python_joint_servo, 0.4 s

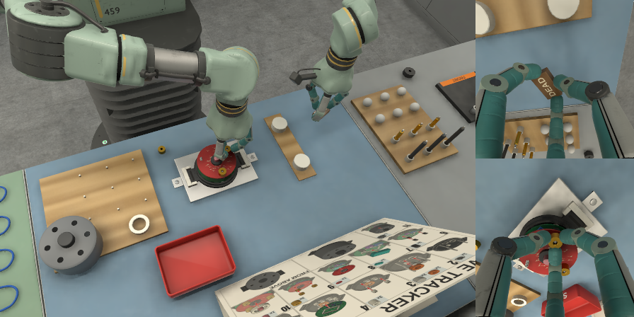R joints 107 -5 -109 80 -95 87 -140, 473 103 62, 0 0 -100, 97 23 0, 14, tips 0 -14 146, 14 7 147, -12 8 146. L joints 100 63 -95 108 -122 112 -151, 454 357 80, 0 0 -100, -94 -35 -1, 27, tips 0 7 146, 26 -12 148, -26 -11 148. Torso joints 252. Base. Camera 845 -93 721, -44 27 -86, 40 91 8
right.servo_j([1.860, -0.081, -1.911, 1.402, -1.654, 1.515, -2.439])
right.gripper.move(0.014)
right.move_thumb(0.000, -0.014, 0.146)
right.move_index(0.014, 0.007, 0.147)
right.move_middle(-0.012, 0.008, 0.146)
left.servo_j([1.740, 1.100, -1.659, 1.886, -2.129, 1.958, -2.638])
left.gripper.move(0.027)
left.move_thumb(0.000, 0.007, 0.146)
left.move_index(0.026, -0.012, 0.148)
left.move_middle(-0.026, -0.011, 0.148)
torso.move(0.252)
base.move(0.000, 0.000, 0.000)

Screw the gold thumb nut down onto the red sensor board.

right.servo_j([1.830, -0.075, -1.868, 1.397, -1.716, 1.565, -1.409])
right.gripper.move(0.000)
right.move_thumb(0.000, -0.008, 0.144)
right.move_index(0.005, 0.003, 0.142)
right.move_middle(-0.006, 0.003, 0.143)
left.servo_j([1.739, 1.100, -1.659, 1.887, -2.129, 1.957, -2.637])
left.gripper.move(0.011)
left.move_thumb(0.001, 0.005, 0.145)
left.move_index(0.005, -0.008, 0.140)
left.move_middle(-0.005, -0.006, 0.140)
